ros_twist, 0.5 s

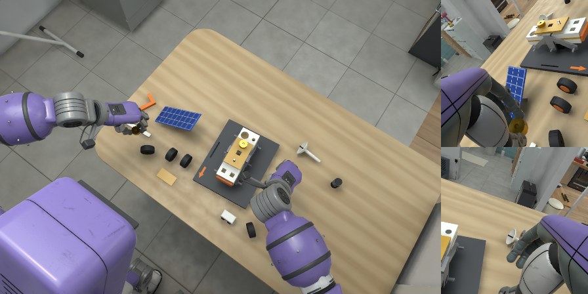R 566 -133 131, 6 20 -98, 97 -23 1, 34, tips 15 22 124, 24 71 125, 6 71 125, -10 40 66. L 444 269 151, 0 0 -100, -88 48 0, 16, tips 14 -31 124, 24 -63 125, 6 -62 124, -10 -43 56. Base. Camera 271 -150 1058, 28 19 -94, 58 -82 0

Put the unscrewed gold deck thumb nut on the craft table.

right_twist: {linear: {x: 0.040, y: 0.140, z: 0.026}, angular: {x: -0.23, y: 0.06, z: 0.09}}
right_gripper: {position: 0.034}
right_thumb: {thumb_x: 0.000, thumb_y: 0.000, thumb_z: 0.000}
right_index: {index_x: 0.000, index_y: 0.000, index_z: 0.000}
right_middle: {middle_x: 0.000, middle_y: 0.000, middle_z: 0.000}
right_ring: {ring_x: 0.000, ring_y: 0.000, ring_z: 0.000}
left_twist: {linear: {x: -0.037, y: 0.099, z: -0.182}, angular: {x: -0.01, y: 0.02, z: -0.56}}
left_gripper: {position: 0.001}
left_thumb: {thumb_x: 0.000, thumb_y: 0.000, thumb_z: 0.000}
left_index: {index_x: 0.000, index_y: 0.000, index_z: 0.000}
left_middle: {middle_x: 0.000, middle_y: 0.000, middle_z: 0.000}
left_ring: {ring_x: 0.000, ring_y: 0.000, ring_z: 0.000}
cmd_vel: {linear: {x: 0.000, y: 0.000}, angular: {z: 0.000}}
